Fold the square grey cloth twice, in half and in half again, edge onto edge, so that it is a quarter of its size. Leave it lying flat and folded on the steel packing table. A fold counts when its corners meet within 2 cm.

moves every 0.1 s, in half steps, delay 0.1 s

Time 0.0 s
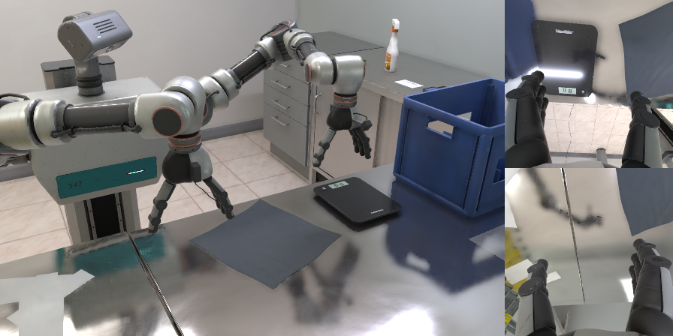C526 R472624453500600500589500546126t500425645i523574647m500574647r477574647e389578452 L561638551500600500411500454126t500576645i523426647m500426647r477426647e528577630

hold
Li500498499r500498499
Li500490495r500490495
Li500486493r500486493
Li500480489r500480489
Li500484491r500484491
Li500487491r500487491
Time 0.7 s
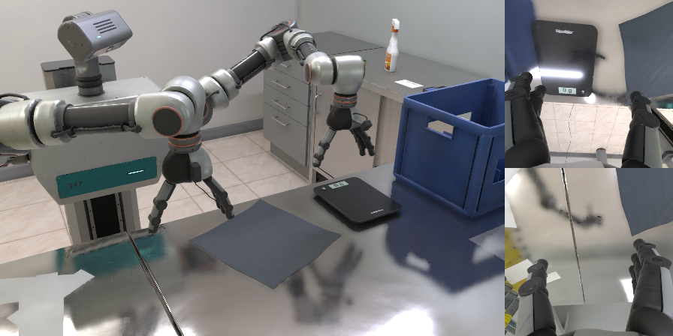C526 R472624453500600500589500546126t500425645i523574647m500574647r477574647e389578452 L561638551500600500411500454126t500576645i523410638m500426647r477410638e528577630

Li500491492r500491492
hold
hold
Ri500503499r500503499
Ri500511495r500511495 Li500499500r500499500
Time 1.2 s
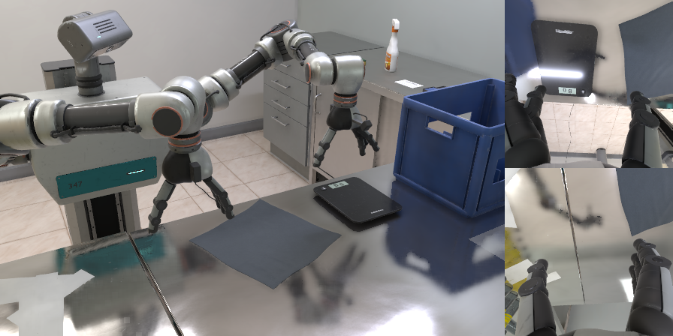C526 R472624453500600500589500546126t500425645i523574647m500574647r477574647e389578452 L561638551500600500411500454126t500576645i523398629m500426647r477398629e528577630

Ri500517491r500517491
Ri500520489r500520489
Ri500514491r500514491
Ri500513490r500513490
Ri500506495r500506495
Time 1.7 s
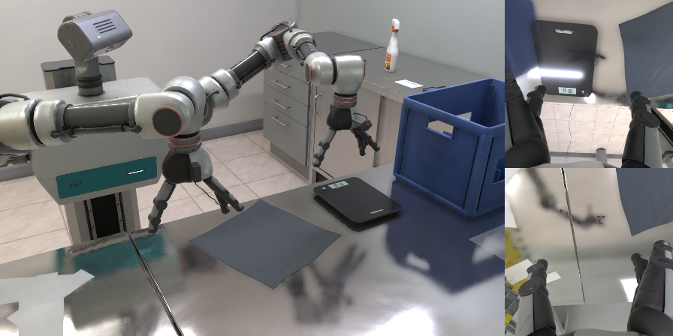C526 R472624453500600500589500546126t500424645i523596635m500574647r477596635e389578452 L561638551500600500411500454126t500576645i523397629m500426647r477397629e528577630

Ri500509492r500509492
Rt500501500i500506494r500506494 Lm500501500
R499500502500496500500t500506500m500494500 L506504493497502497500t500494500m500506500
R497502503500492500500t500512500m500489500 L518512482491506489500t500488500m500512500
R494504505500486500500t500512500m500489500 L531518466483510480500m500512500
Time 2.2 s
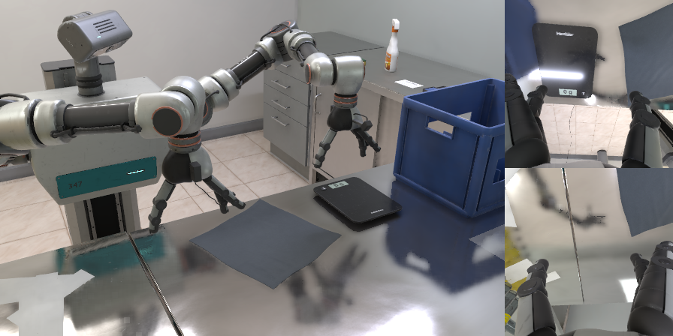C526 R472624453500600500588500548125t500428645i523599632m500570647r477599632e389578452 L562639550502600498411501455125t500573645i523398629m500430647r477398629e528578630

R494506507500478500500t500510499m500490499 L542520450473514473500t500490499m500511499
R491508510500472500500t500508499m500489499 L550514431465520464500t500492500m500511500
R488508513500470500500t500506500m500489500 L552502415457526456500t500493500m500511500
R485510516502470501500t500506500m500488500 L547486407454532451500t500494500m500512500
R484514518502470501500t500506500m500487500 L535470404452536450500t500494500m500512500
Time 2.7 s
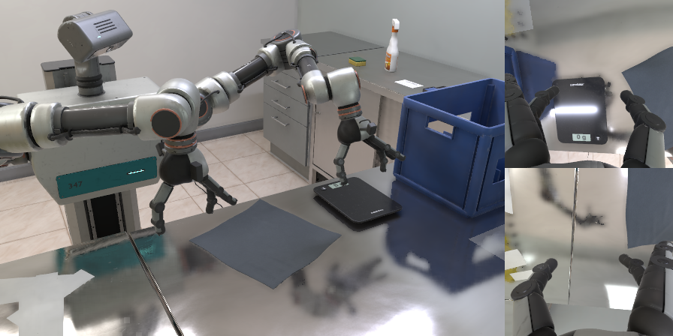C526 R469626456500600500574500567094t500441645i523598633m500553646r477598633e387578450 L575642532529590466407518469094t500559646i523398629m500448647r477398629e530585632

R484516520500468500500t500507500m500488500 L520454406452538450500t500493499m500512500
R483518522499468502500t500508500m500488500 L506442410453540448500t500492499m500512500
R483520522499470502500t500509500m500488500 L485436416455542447500t500491500m500512500
R484520520502470501500t500509500m500488500 L469432422457544448500t500491500m500512500
R484522520502468501500t500509500m500488500 L452430431460548446500t500490500m500511500
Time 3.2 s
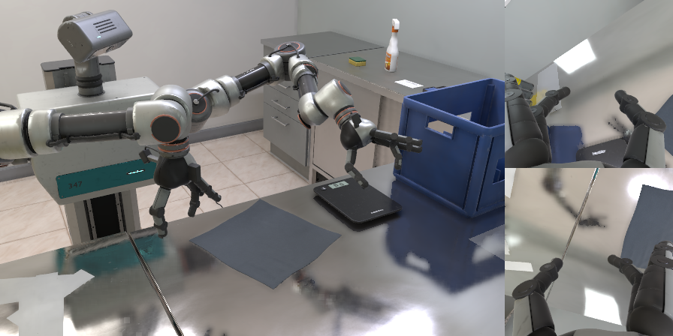C526 R465631462500600500552500586067t500450645i523598633m500535647r477598633e384580447 L577627507541549423416553489067t500549645i523398629m500465647r477398629e532594634

R485524521502468501500t500509500m500495500 L435432439464548445500t500491500m500505500
R488522519500474500500t500509500m500495500 L429444452471544452500t500491500m500505500
R490518514500478500500t500511500 L431460467479538460500t500489500
R490516512502480501500t500511500 L436470477483534466500t500488500m500502500
R493514510502482501500 L437476479484534468500t500495500m500502500
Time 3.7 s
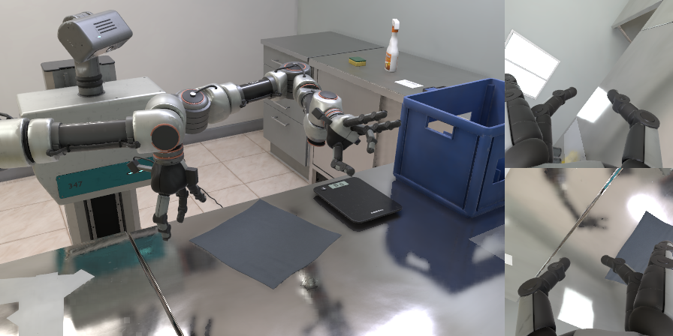C526 R461637467500600500528500596046t500463645i523598633m500526647r477598633e381583444 L559612493520513403444583499045t500537645i523398629m500474647r477398629e535610634

R495514511500484500500t500510498i500503497m500484496r500503497 L434484482488534469500t500490498i500501501m500516495r500501501
R495516511500484500500t500503500i500504496m500500501r500504496 L431488488491534468500t500497500i500500499m500500499r500500499
R495516511500482500500t500503500m500503501 L428490491491532468500t500494499i500501500m500506499r500501500
R493518510500478500500t500502500i500504496m500508501r500504496 L410496494491540462500t500498500i500499499m500492502r500499499
R492526512502474501500t500502500m500504500 L383508500492552452500t500499500i500496496r500496496
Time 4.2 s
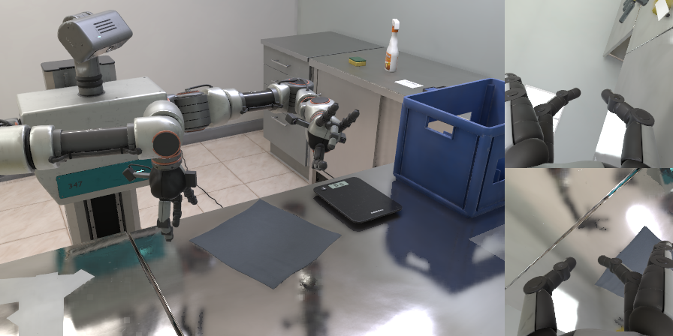C526 R459641470500600500511500599035t500471645i523598634m500523647r477598634e381586443 L540608490491501400472596504031t500528645i523401632m500480645r477401632e537622630

R493530515502470501500 L368526508494560444500i500496496r500496496
R493530515500468500500 L363542518497564441500i500496496r500496496
R494532513500470500500 L369560527500568437500
R496532513500470500500i500504497r500504497 L376576536505570435500
R499532510500468500500 L391590544509570434500
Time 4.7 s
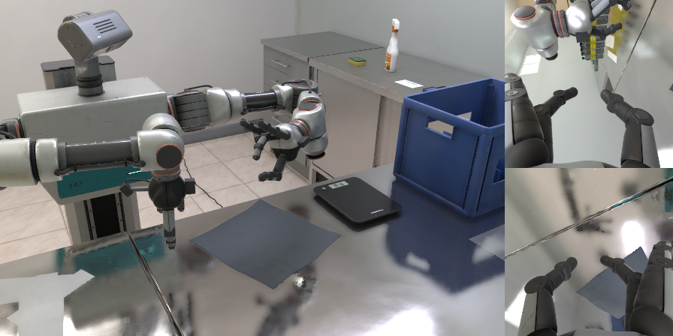C526 R457649473499600501483499598035t500473645i523597634m500525647r477597634e381591441 L503619495442517420529596499035t500528645i523400632m500475646r477400632e541621625

R500532508502468501500 L407600552512570431500
R500530508502470501500i500504496r500504496 L429604556516570425500
R500528508500470500500 L451606558519570422500
R500524506500468500500i500504497r500504497 L480600554521568423500e524450411
R503522505500468500500 L505586547521562423500e519444408
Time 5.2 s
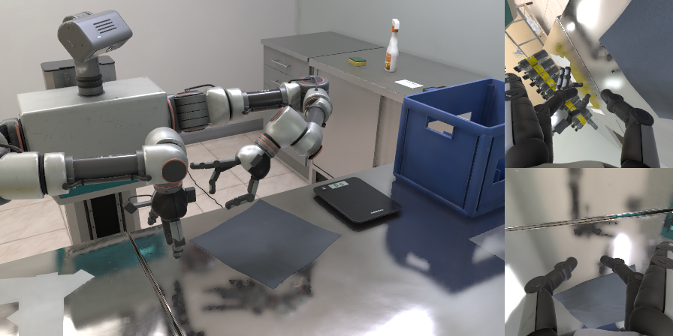C526 R457658476499600501454499589035t500473645i523599632m500525647r477599632e383596441 L483648510435569469576559473035t500528645i523400632m500475646r477400632e547614610

R503520503500470500500 L525566537519554424500
R502516501502470499500i500501499r500501499 L534548525516548432500
R502512501502472499500 L537530515513540441500
R502512501500476500500 L537518509509532448500
R501510502500482500500 L530510505506522460500
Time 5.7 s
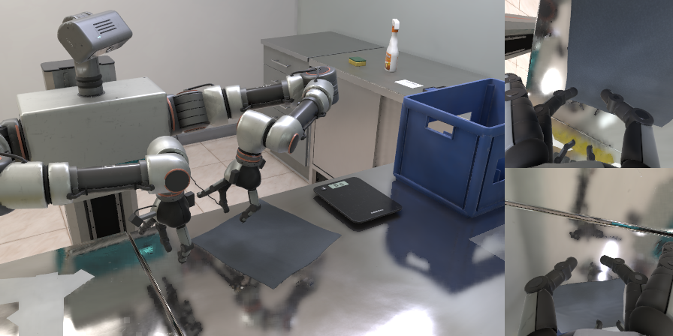C526 R458662476498600502431498572035t500473645i523602629m500525647r477602629e384600440 L491663519482598500580515442035t500528645i523400632m500475646r477400632e550601588

R501506502500488500500 L523504501505516470500
R502502501500492500500 L515500500503510482500
hold
hold
hold
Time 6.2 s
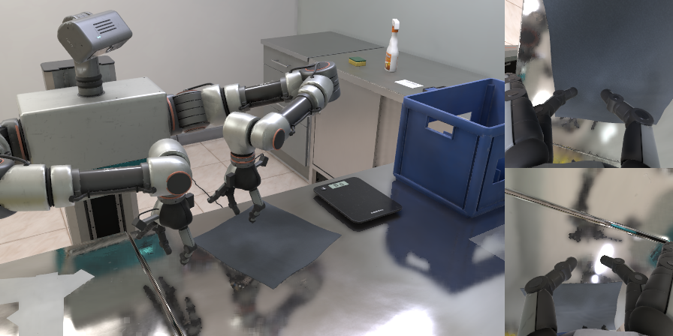C526 R458663477498600502425498566035t500473645i523602629m500525647r477602629e384602440 L496663519500600504575502434035t500528645i523400632m500475646r477400632e549596581

B500505500
B500516500
B500532500
R507502504 B500545500
B500553500
B500555500
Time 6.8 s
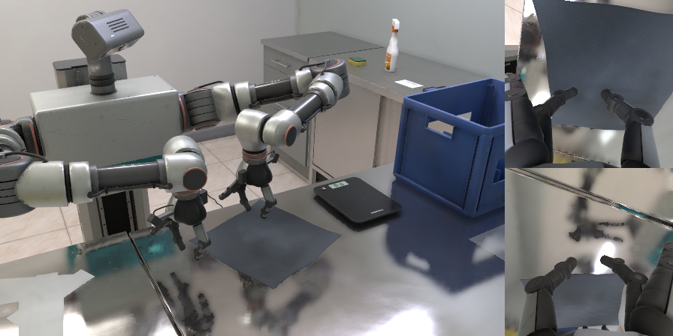C526 R468663482499600502425498566035t500473645i523602629m500525647r477602629e395602446 L506663525501600504575502434035t500528645i523400632m500475646r477400632e560596586

B500551500
B500542500
B500529500
L497500497501500498500 B500513500
hold
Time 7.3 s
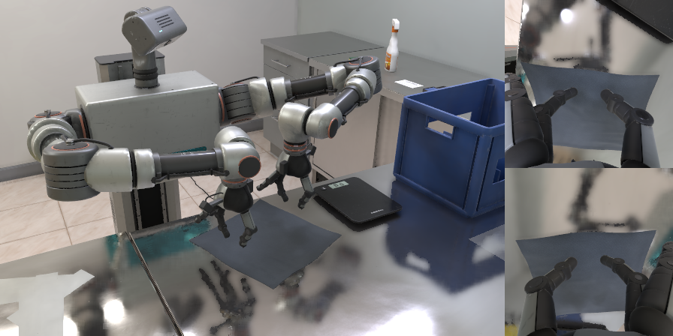C526 R492664494498600501425497566035t500473645i523602629m500525647r477602629e417602457 L530664537500600504575503434035t500528645i523400632m500475646r477400632e582596598

hold
hold
hold
hold
hold
